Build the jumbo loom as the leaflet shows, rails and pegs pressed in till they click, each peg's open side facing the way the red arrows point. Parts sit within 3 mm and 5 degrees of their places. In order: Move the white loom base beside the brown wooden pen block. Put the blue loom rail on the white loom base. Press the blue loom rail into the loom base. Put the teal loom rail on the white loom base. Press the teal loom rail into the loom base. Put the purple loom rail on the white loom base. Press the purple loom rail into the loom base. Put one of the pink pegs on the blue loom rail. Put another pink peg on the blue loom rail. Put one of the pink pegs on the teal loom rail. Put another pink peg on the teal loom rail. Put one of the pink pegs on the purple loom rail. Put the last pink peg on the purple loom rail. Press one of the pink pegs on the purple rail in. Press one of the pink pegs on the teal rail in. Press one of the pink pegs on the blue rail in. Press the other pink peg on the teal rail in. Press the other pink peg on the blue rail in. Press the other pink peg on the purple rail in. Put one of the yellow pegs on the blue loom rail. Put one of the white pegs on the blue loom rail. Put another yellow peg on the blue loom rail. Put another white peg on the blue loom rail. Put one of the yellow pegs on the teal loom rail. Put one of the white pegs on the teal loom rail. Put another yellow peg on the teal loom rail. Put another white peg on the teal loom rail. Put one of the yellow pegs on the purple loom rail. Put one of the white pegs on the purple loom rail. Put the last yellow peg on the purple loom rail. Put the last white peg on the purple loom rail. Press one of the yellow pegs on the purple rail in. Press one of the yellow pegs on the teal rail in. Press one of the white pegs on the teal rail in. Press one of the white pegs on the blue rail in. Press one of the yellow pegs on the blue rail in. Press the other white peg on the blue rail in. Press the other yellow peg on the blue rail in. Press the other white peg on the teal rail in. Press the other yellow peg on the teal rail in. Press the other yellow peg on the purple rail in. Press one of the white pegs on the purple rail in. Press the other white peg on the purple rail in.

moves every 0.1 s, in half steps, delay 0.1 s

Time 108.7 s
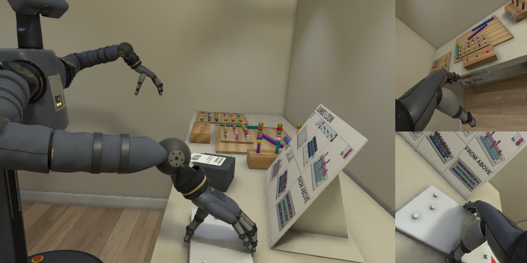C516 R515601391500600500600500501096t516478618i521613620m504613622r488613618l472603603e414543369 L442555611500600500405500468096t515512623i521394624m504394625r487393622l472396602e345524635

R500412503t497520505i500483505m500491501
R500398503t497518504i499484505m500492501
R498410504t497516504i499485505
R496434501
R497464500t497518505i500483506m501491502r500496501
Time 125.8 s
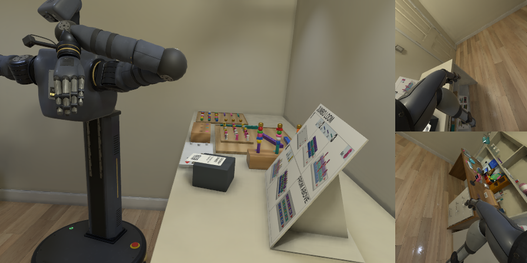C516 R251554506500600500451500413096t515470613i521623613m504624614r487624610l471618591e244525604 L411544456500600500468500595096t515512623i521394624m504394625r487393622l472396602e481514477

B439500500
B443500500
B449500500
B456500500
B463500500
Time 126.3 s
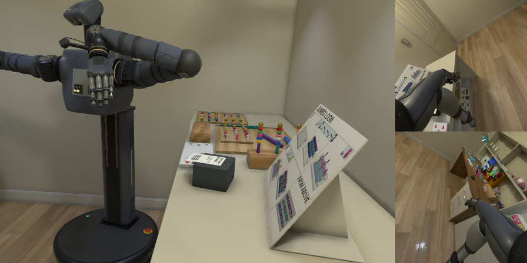C516 R262554536500600500452500413096t515470613i521623613m504624614r487624610l471618591e254525634 L421544486500600500468500595096t515512623i521394624m504394625r487393622l472396602e492514507

B471500500
B479500500
B488500500
B496500501
B500500506
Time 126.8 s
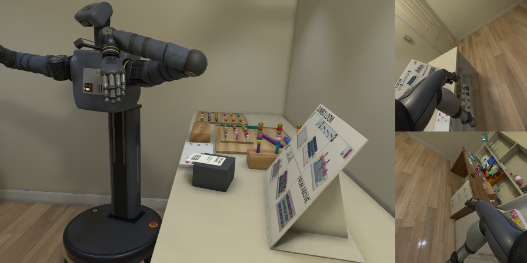C516 R266554550500600500451500413096t515470613i521623613m504624614r487624610l471618591e259525648 L426544500500600500468500595096t515512623i521394624m504394625r487393622l472396602e496514520

B501500515
B500500525
R503498500 B500500533
L504500502 B500500541
B500500549
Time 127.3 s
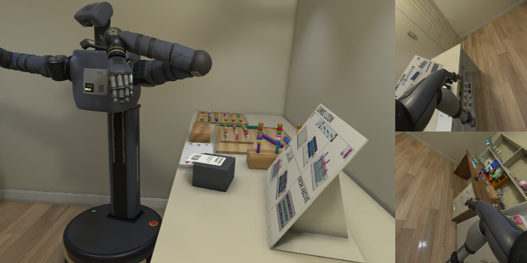C516 R271554541500600500457500410096t515470613i521623613m504624614r487624610l471618591e257525639 L433544501500600500462500592096t515512623i521394624m504394625r487393622l472396602e502514527

B500500556
R502500499500498500500 B500500562
B500500567
L501500502500498500500 B500500572
B500500576
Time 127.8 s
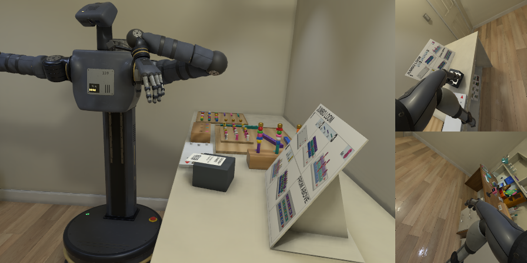C516 R290554516500600500478500402096t515470613i521623613m504624614r487624610l471618591e255525609 L457544512500600500443500582096t515512623i521394624m504394625r487393622l472396602e519514552

B500500580
B500500582
B500500583
B500500583
B500500582
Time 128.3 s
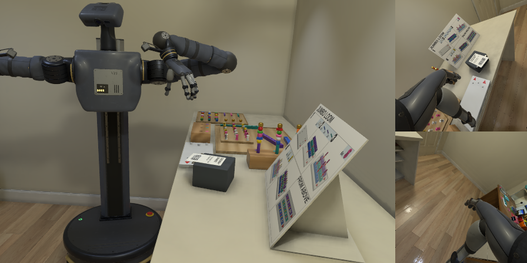C516 R323555490500600500508500400096t515470613i521623613m504624614r487624610l471618591e263525568 L484544535500600500421500561096t515512623i521394624m504394625r487393622l472396602e532514592

B500500580
B500500578
B500500574
B500500569
B500500564
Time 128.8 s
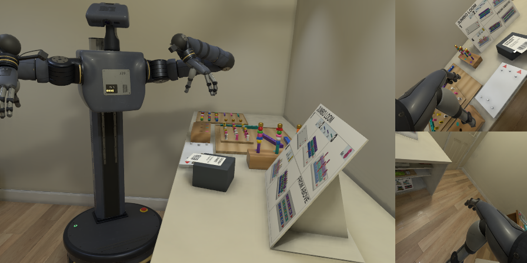C516 R363554475500600500537500407096t515470613i521623613m504624614r487624610l471618591e283525532 L504544565500600500406500535096t515512623i521394624m504394625r487393622l472396602e533514633

B500500558
B500500550
B500500542
B500500535
R497500500 L499500498 B500500526
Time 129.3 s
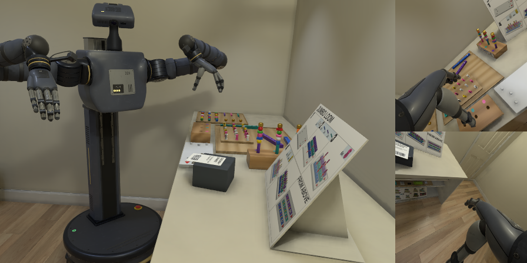C516 R393554471500600500555500416096t515470613i521623613m504624614r487624610l471618591e302525511 L512544589500600500401500515096t515512623i521394624m504394625r487393622l472396602e526514661

B500500517
R496500501500502500500 L499500498500502500500 B500500508
L499498498
hold
hold
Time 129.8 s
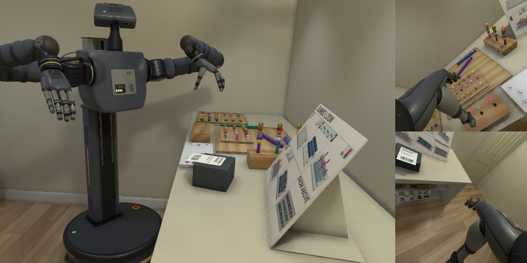C516 R400554472500600500559500419096t515470613i521623613m504624614r487624610l471618591e308525506 L513544595500600500401500510096t515512623i521394624m504394625r487393622l472396602e523514668

hold
hold
Lr500504501
Li501500500m501500500r500524499l501512505
Li502500500m502500500r501558481l504543504
Li502500500r502558455l507562480
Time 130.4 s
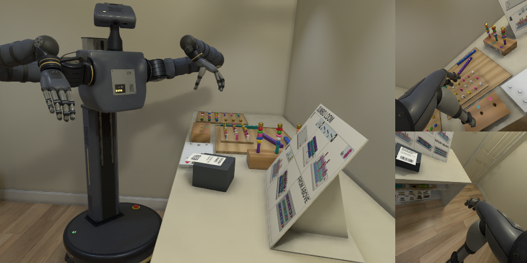C516 R400554472500600500559500419096t515470613i521623613m504624614r487624610l471618591e308525506 L513544595500600500401500510096t515512623i522395624m505394625r487411622l473404606e523514668

Lr502536451l505548456
Lr501510469l502520458
Lr501501490l500501477
Lr501500498l500499493
L507502500t500495501i500509501m500506500r500499496l501499497
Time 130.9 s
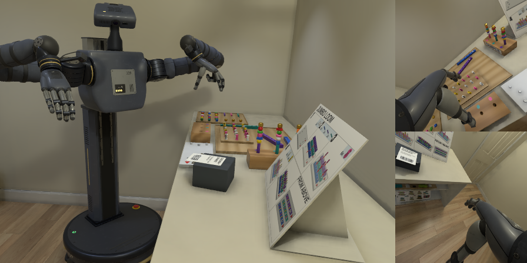C516 R400554472500600500559500419096t515470613i521623613m504624614r487624610l471618591e308525506 L513544595500600500401500510096t515512623i523394624m506394625r490461570l478461562e523514668

L525510496t500488501i500515501m500512500e494496512
L550522490t500488501i501513500m500512500e491494524
L578534483t500487500i501511500m500512500e493506523
L597544479t500488500i500512500m500512500e498520517
L602548475500498500500t500487500i500513500m500512500e504524505
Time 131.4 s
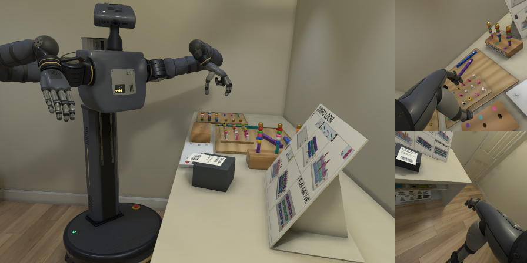C516 R400554472500600500559500419096t515470613i521623613m504624614r487624610l471618591e308525506 L526550593500600500401500510070t515496624i524413625m506410625r490460567l479461560e522514672

L602546475t500488500i500512500m500512500e505520496
L603546477t500489500i500505500m500512500e507526492
R500500500 L607548479t500491500i500505500m500505500e507524490
L607548479t500498500m500505500e508518481
L606546477498498497500t500497500
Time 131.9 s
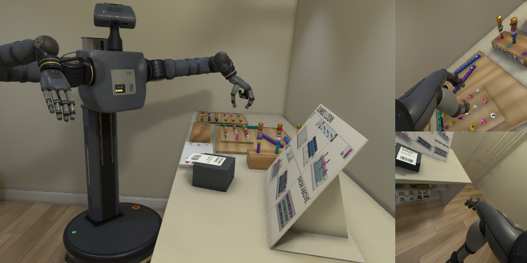C516 R400554472500600500559500419096t515470613i521623613m504624614r487624610l471618591e308525506 L554562587499600501400499509038t515479624i524427625m506426625r490460567l479461560e524520670

L603546474t500495499i500503499m500505499r500500499l500500499
L602546472t499500500i500501500m500501500l500501500
L601546473t499500500i500499500
L599546475t500501500l500500501
L599546475499498498500i500499500
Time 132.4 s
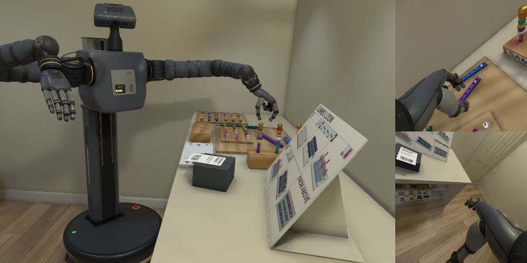C516 R400554472500600500559500419096t515470613i521623613m504624614r487624610l471618591e308525506 L581575581499600500400499509033t515478624i524429625m506429625r490460566l478461560e527525660

L598548473e507520427
L597550476e506520415
L588550480
L557550486
L526544491
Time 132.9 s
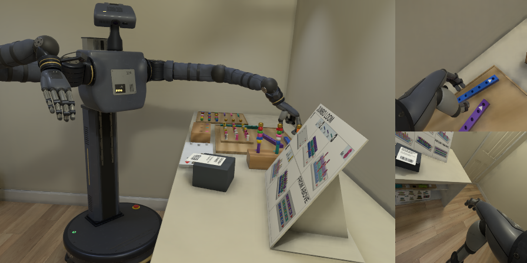C516 R400554471500600500559500419096t515470613i521623613m504624614r487624610l471618591e308524506 L604586576499600500400499508034t515477624i524428625m506429625r490460566l478461560e528530640

L508526497
L502508499
hold
L500500497
hold
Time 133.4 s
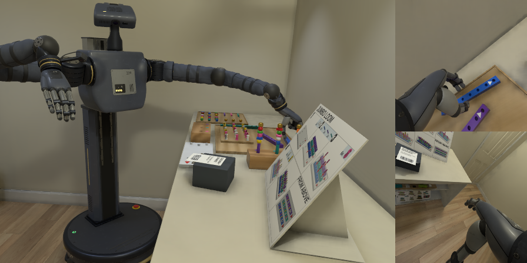C516 R400554472500600500559500419096t515470613i521623613m504624614r487624610l471618591e308524506 L608592575500600500400500508034t515477624i524428625m506429625r490460566l478461560e528534635

L499500498
L498504501
L499516506
L499528508
L499532506
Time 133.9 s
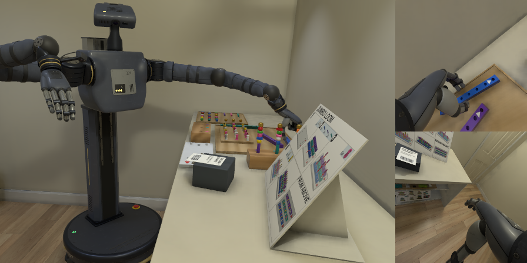C516 R400554472500600500559500419096t515470613i521623613m504624614r487624610l471618591e308524506 L608595575500600500400500508034t515477624i524428625m506429625r490460566l478461560e528535635

L500528503500502500500
L500516500
L500504500
hold
Lt500495500i500505500m500505500
Lt500491500i500510500
